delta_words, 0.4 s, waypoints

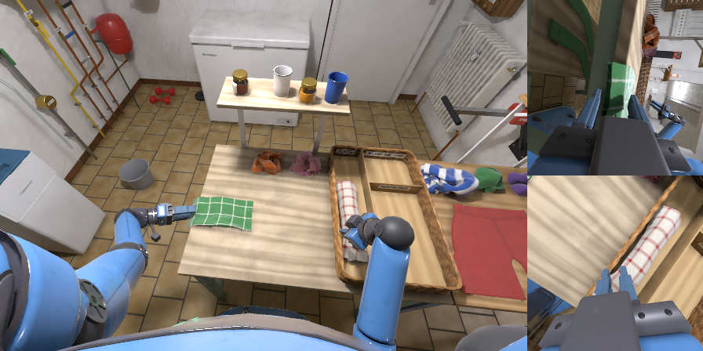R 263 684 283, -10 91 41, 73 -21 65, 18. L -286 824 414, 90 32 29, 34 -94 -4, 50. Base. Head 6 54. Camera 818, 0 81 58, 100 0 0

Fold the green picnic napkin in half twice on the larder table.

R right 0 L right 6 away 2 tipaway 0 B500500500
